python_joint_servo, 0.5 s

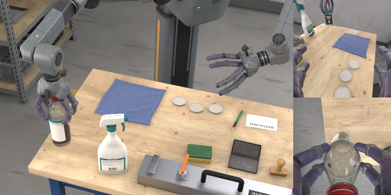R joints -6 106 -20 46 -60 84 87, 425 -857 1059, 0 1 -100, 70 71 1, 53, tips 23 -36 175, 22 37 175, -22 35 175, -22 -36 175. L joints 122 10 -133 87 -148 -53 -20, 522 -221 1096, -35 -87 -36, -93 37 0, 151, tips 22 88 176, 22 -88 176, -22 -88 176, -22 88 176. Torso joints 658. Camera 1713 -1195 2252, -67 37 -65, 47 88 2
right.servo_j([-0.097, 1.858, -0.344, 0.809, -1.052, 1.472, 1.525])
right.gripper.move(0.053)
right.move_thumb(0.023, -0.036, 0.175)
right.move_index(0.022, 0.037, 0.175)
right.move_middle(-0.022, 0.035, 0.175)
right.move_ring(-0.022, -0.036, 0.175)
left.servo_j([2.129, 0.181, -2.314, 1.510, -2.577, -0.918, -0.342])
left.gripper.move(0.151)
left.move_thumb(0.022, 0.088, 0.176)
left.move_index(0.022, -0.088, 0.176)
left.move_middle(-0.022, -0.088, 0.176)
left.move_ring(-0.022, 0.088, 0.176)
torso.move(0.658)

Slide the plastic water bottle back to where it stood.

right.servo_j([-0.131, 1.834, -0.330, 0.792, -1.056, 1.442, 1.505])
right.gripper.move(0.038)
right.move_thumb(0.022, -0.015, 0.169)
right.move_index(0.022, 0.004, 0.165)
right.move_middle(-0.022, 0.006, 0.166)
right.move_ring(-0.022, -0.005, 0.165)
left.servo_j([2.129, 0.182, -2.314, 1.511, -2.577, -0.919, -0.344])
left.move_index(0.022, -0.087, 0.176)
left.move_ring(-0.022, 0.087, 0.176)
